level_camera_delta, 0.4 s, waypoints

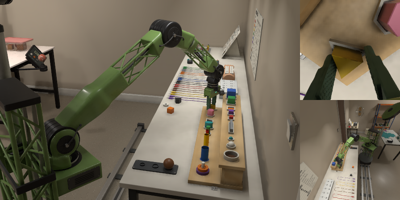R 370 794 1774, 0 100 0, -68 0 -73, 45. Base. Camera 826, 0 38 92, 100 0 0

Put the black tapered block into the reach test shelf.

R500488500500500500499
